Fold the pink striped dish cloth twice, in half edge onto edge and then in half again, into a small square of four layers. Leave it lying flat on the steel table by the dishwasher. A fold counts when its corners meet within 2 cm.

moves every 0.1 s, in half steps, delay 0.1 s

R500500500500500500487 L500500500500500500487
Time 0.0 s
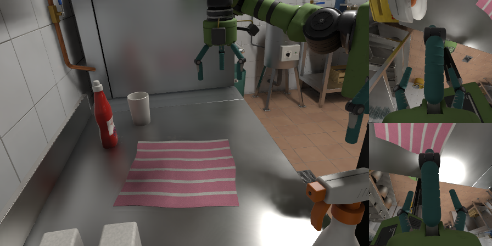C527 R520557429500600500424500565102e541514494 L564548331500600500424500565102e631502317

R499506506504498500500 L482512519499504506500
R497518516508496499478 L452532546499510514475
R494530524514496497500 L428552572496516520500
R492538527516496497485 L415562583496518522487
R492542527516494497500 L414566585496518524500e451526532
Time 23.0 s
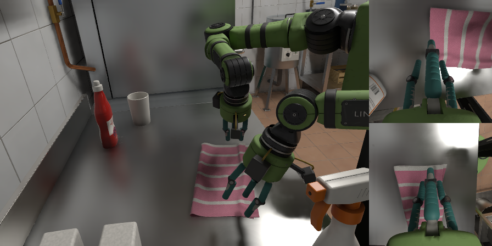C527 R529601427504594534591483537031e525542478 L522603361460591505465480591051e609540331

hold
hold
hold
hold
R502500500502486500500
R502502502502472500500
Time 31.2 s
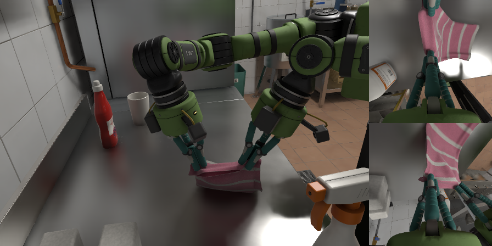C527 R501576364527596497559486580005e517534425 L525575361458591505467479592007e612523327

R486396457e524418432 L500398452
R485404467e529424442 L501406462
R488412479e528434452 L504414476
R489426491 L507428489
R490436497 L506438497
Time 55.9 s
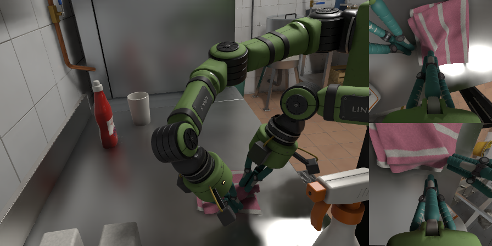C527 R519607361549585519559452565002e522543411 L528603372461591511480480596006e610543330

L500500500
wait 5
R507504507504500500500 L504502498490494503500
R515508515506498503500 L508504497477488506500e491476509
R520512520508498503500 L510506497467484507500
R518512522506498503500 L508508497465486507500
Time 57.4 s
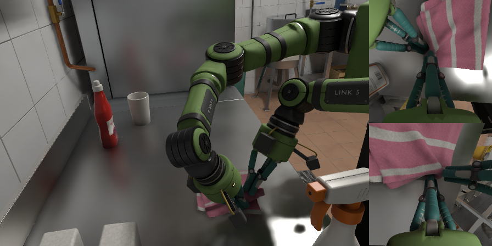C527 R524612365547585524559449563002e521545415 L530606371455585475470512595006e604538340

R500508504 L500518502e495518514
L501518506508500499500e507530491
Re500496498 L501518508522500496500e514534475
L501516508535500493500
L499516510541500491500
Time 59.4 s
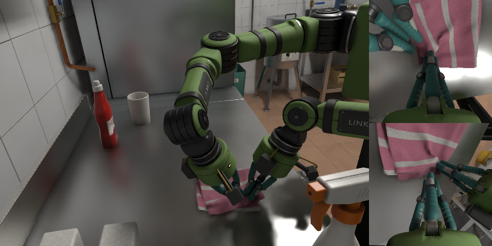C527 R518603369538591517555463575020e517538424 L530612374460591507470480593006e610550331

R464494523471476516510
R460500523471476516500
R456502522473478514500
R467502515481484510500 L500506500
hold
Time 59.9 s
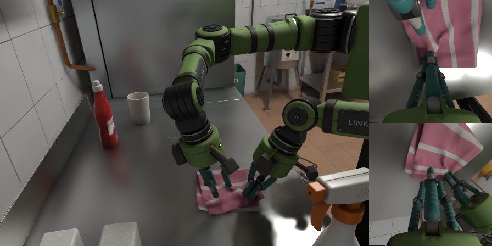C527 R510603373527596504544485589030e515537436 L530612374460591507470479593006e610550331

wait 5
R498502500
hold
hold
hold
R499516490500496500497
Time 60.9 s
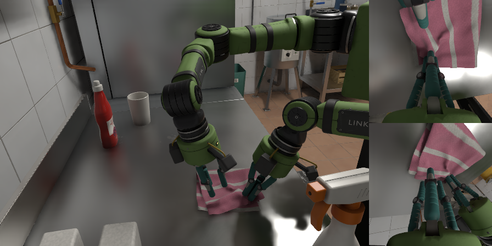C527 R509603374525597502542487590030e515537438 L530612374460591507470479593006e610550331

R498530482500494500500
R498540482500494500500
R497538488500496500500
R499534494
R498530498
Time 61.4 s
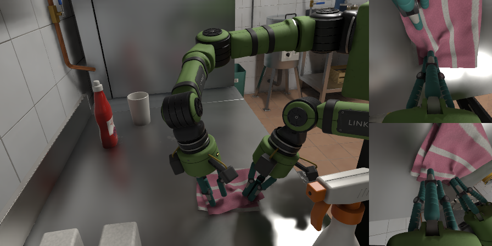C527 R509609371526597503539487591027e516539434 L530612374460591507470479593006e610550331

R498520500
R498512500500500500490
R496508504
R493508507500500500490
R493508511500500500492
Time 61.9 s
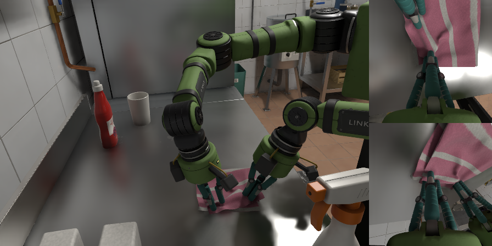C527 R509612370525597503539487591017e516541433 L530612374459591507470479593006e610550331

R493508513500500500493
R493508511
R491508509
R493508507
hold
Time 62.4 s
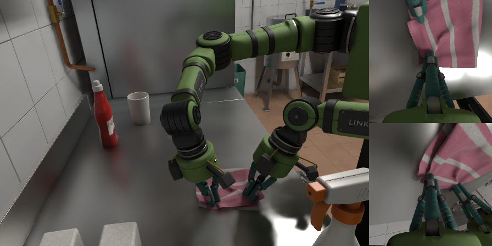C527 R508612372525597502539488591006e516541435 L530612374459591507470479593006e610550331

hold
hold
hold
R496500504494500499500 L500500502486500501500
R496494504488500497500 L502494502472500504500
R496486504480502496500 L500490502459500505500
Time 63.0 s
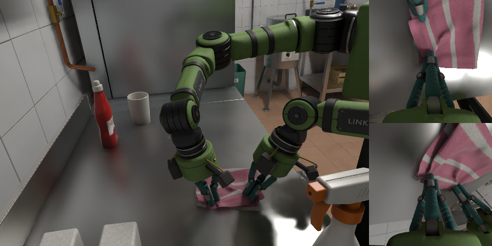C527 R508612373526597500538489592006e516541436 L530611374459591503470483594006e610549331

R494482503478504498500 L496486500455500506495e470466542
R490480503476508500500 L492484495457500506500e470464546
R488482503476512500500 L491486489459500507500
R484488503480514498500 L487492483465500505500
R480494502486514499500 L485496483474500504500
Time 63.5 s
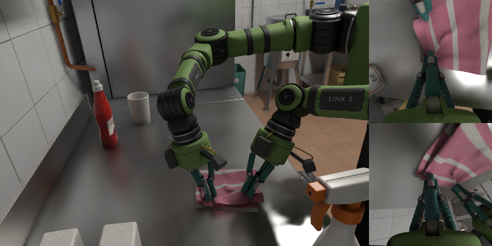C527 R506609374527595483543504590006e516541446 L529609373455586475470512595006e604542340

R484498503492510499500 L489500487486500503500
L495500492
hold
hold
hold
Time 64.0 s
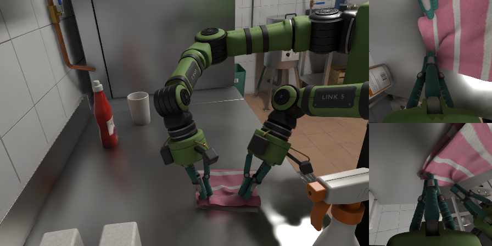C527 R504608374526594477548508587006e516541450 L527608371453582468470520593004e602542343

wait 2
R494504499 L500500498490500501500e497512510
R492506501 L500502496480500502500e499534516
R490510503502500500500 L500506500480500502500e498544520
R490512505504500500500 L500510502e501542514
R494514505508500501500 L500510504498500500500e506532503
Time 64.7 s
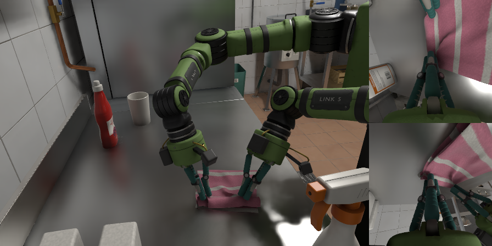C527 R503609374526594477548508587006e516541450 L527609371452578461470527591004e602546345

R496514504514500501500 L502512504506500499500e506526497
R497512506518500502500 L504510504518498498500
R498510504522500502500 L503510506526498496500
R498508504 L504506504522500496500
hold
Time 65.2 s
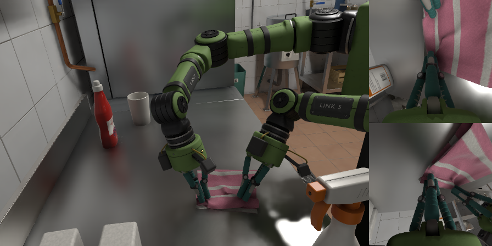C527 R502612375527595486548499588006e516542445 L526610372452581466469521593004e604551344

hold
hold
hold
hold
hold
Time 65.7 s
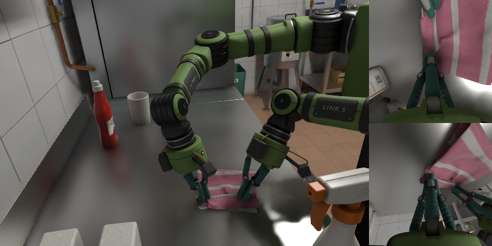C527 R502612375527596489548497588006e516542443 L527611372453583470470517594004e604552343

R496504502504500502500 L502504500514500503500
R498504502506500501506e499492488 L502506500527500508500
R498502498 L504506496537502513500
R503500492504500500507 L503504494539502515510
R505500490 L501500494535504515509
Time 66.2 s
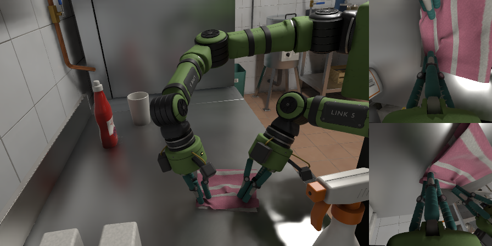C527 R502612375526596491548495588012e516541442 L527611372449584480470504595004e608554337

R505500492502500500505 L497498494533504513500
R504498494500500500500 L497498494525504508500
R502500496 L497500494518502504500
R502500496 L498500498510502501500
hold
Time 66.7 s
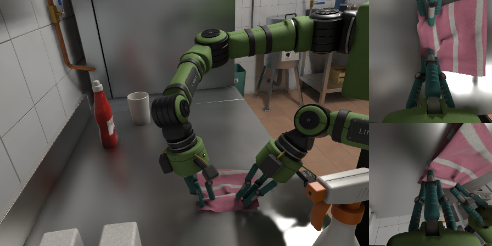C527 R503612373526596492548495587022e515541440 L527611371442581500473480594014e615559328

hold
hold
R500494500 L502488500498500500503
R500486500500500500503 L504478502494500499507
R500472498504500500500 L507470507490498501500
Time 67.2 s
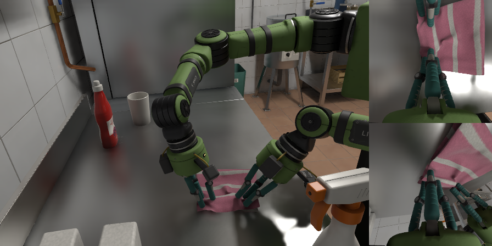C527 R503611373526596492548495588025e515540440 L527609371442582501473480594020e615558328

R502464498508500501503 L509472509488498503500
R502458496512500501500 L513484511
R502458496514500499500 L511498511
R500466496 L509512511498500500500e498500504
R500476498506500501500 L505518508
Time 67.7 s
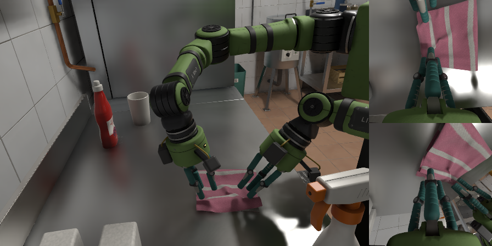C527 R503603373526597498548489587028e515537438 L529606373441581496473484595020e614556328

R500488500502500500500 L501520508
L499518506
L500516504
L500514500
L500510500
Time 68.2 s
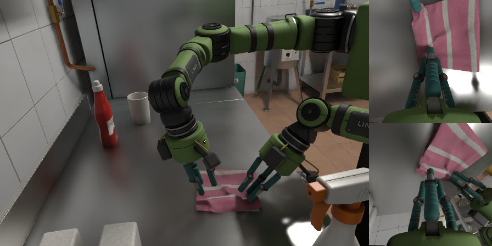C527 R503600372526597500548487587028e515536436 L529610374441581496473485595020e614558329

hold
hold
L500504500498498500500
L500504500496498500504
L498504498496502500500
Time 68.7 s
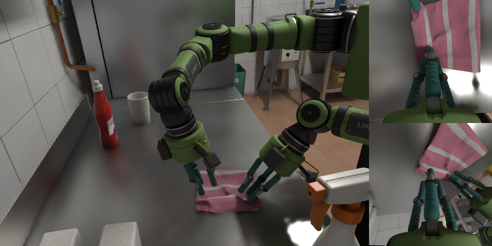C527 R504600372526597500548487587028e515536436 L529610374441580495472485595020e614558329

L498504498500508498505
L496504496504512498500
L497502494506512499503
L495502494506510499500
L496504496504508498500
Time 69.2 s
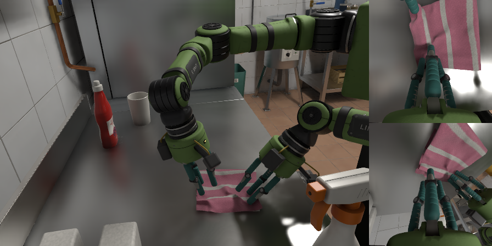C527 R504601372526597500548487587028e515536436 L529610374441581500478484596030e615558328

hold
hold
hold
L498498496510502497500
R494500499500500500506 L499492494519504494503
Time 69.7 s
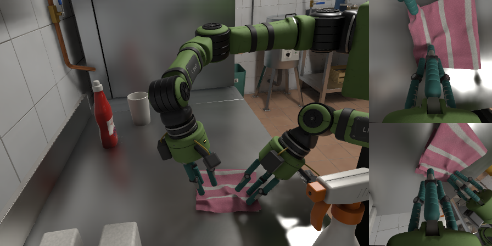C527 R503600372526597500548487587028e515536436 L529610374442581504481481596030e616558327

R476500504 L499478492518502496500
R451500510500500498513 L501466492510498499508
R434500524499500488500 L501462488507494509500
R431500536496500480508 L501472486507492517506e524498472
R445500535496500478500 L499484484508492521500e528512474
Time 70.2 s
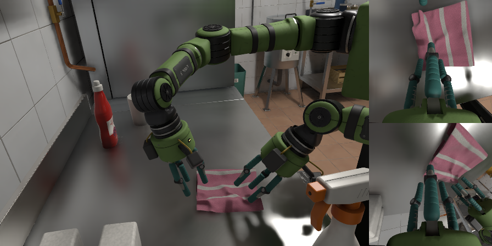C527 R495600375530595500548485587047e516537434 L529605372441580511480473594043e618556324

R462500525496500480500 L499492488506494519500
R474500518498500482500 L501496490507496517500
R479500516497500484500 L501496492505496514500
R481500516497500484500 L501498492505496514500
R487500511497500488500
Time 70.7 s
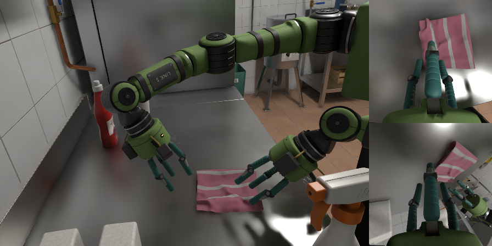C527 R486600381546589496545481587051e518541421 L529603369430570512481465592046e624561319

hold
R500500502
hold
hold
R508500497502500502493 L510500501500500500493
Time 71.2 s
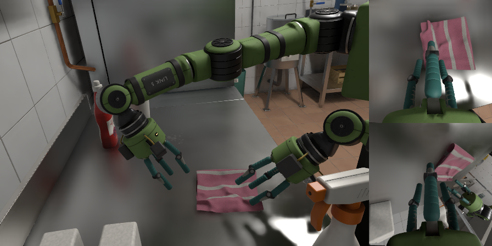C527 R486600382548587496544480587051e520542416 L529603369428569512481464591046e625562319

R521498494502502504500 L518498500
R533496493501502506500 L526498500
R537494493 L528496504500500498500
R537494491499504506500 L528498504
R535494491 L526498502
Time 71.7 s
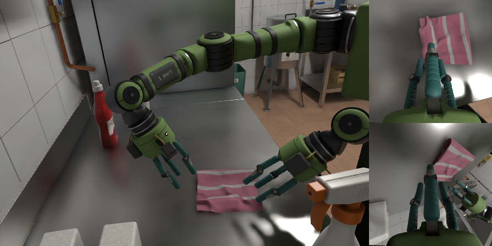C527 R492600380545589496546480587044e516540430 L534602369429569512481464591039e628562317

R539496491501504506494 L528500500500500498493
R561496485503504508500 L544498504498502496500
R590494478503506512489 L560498505498500496489e528496478
R611496473503508514500 L566498506
R615498474503508514497 L562498505500500498496
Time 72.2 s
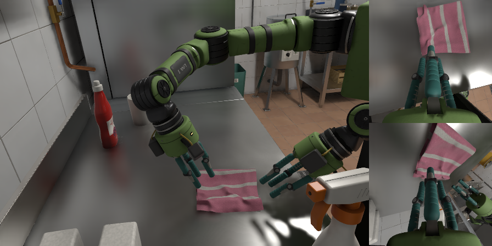C527 R505599377539592496550482585033e515538439 L542602370430570512480465591028e632563314

R613506473503508514500e499486516 L552502504
R609512473503508512497 L544504504500500498497
R607520475503506512500 L538506503
R600522476503506510500 L532506503500500500500
R572516482 L520506502
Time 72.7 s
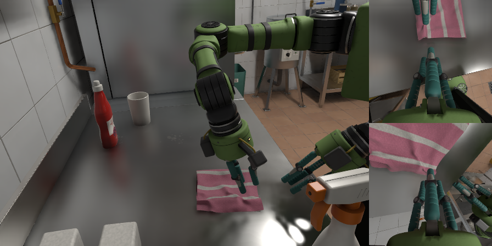C527 R529601371528596497557486581027e515536443 L553602371431571512480465591020e638564311

R537508491 L510504501
hold
hold
hold
R500500500
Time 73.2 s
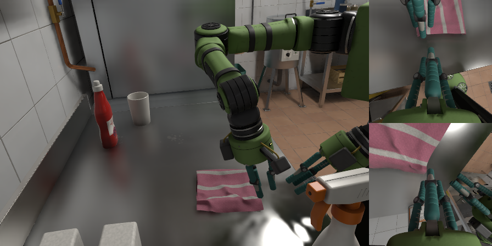C527 R536603370526597497558487580027e515536440 L555603371430571512480465591020e640565310

hold
hold
R500500500
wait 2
R467470505500500500507 L494500501500500502503
R433442514500500500516 L488500503502500504504
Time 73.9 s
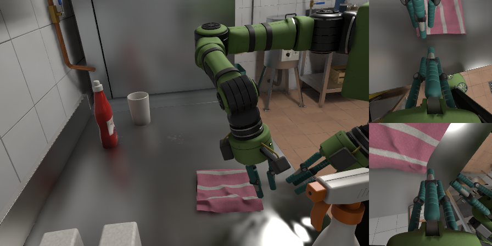C527 R536602370526597497558487580027e515536440 L555603371430571512480465591020e640565310

R402424520 L478500504501500506500
R395428525500500500512 L467500507501500508503
R397438525 L455500510501500510500
R399446526500500500510 L445502511501500510503e472506522
R399454526 L428502516503500512500e463506529
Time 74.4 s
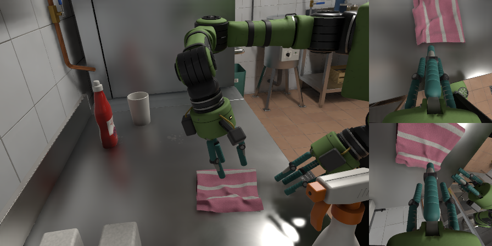C527 R515587374526596497558487580054e515532444 L549603372427567513482463591030e638567312

R403462526 L420502517501500512500
R432476520 L441502515501500508500
hold
hold
hold
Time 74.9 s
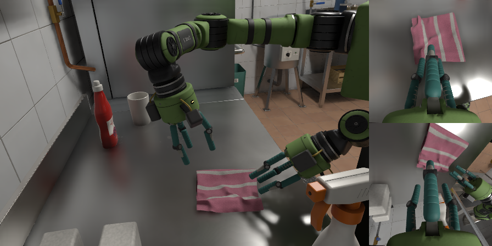C527 R500581379527596497558487580062e515529443 L536603375423562513484461591030e630568318

hold
R498502500
L506486497500500496514
L525458490497500488500
L542432483496500480525
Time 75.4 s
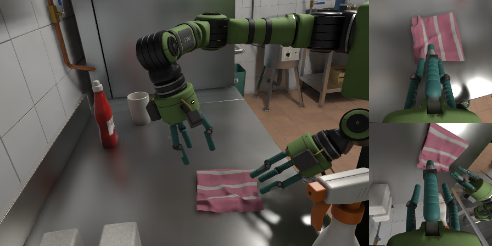C527 R499581378526596497558487580062e515529443 L538601374424564513483461591045e630566317

L550420482496500476500e491418469
L552418482496500474516
L552418482494500473500
L543434486496500478500
L527460492497502486500
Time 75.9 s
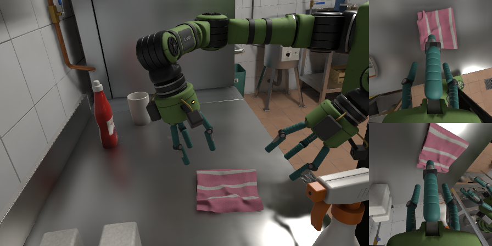C527 R500581378526596497558487580062e515529443 L548585371436576511477468592071e629552312

hold
hold
hold
R500500500
hold
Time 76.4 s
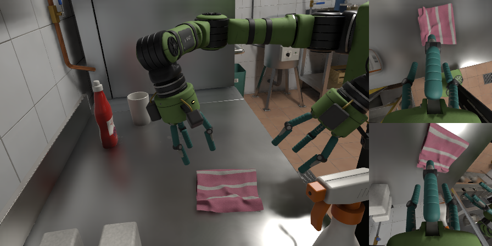C527 R500581378526597497558487580062e515529443 L550581370439579511477469592071e629547311

hold
hold
hold
hold
hold
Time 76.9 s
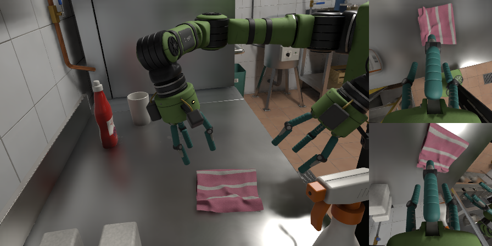C527 R500581378526597497558487580062e515529443 L550581370439579511477469592071e629547311

hold
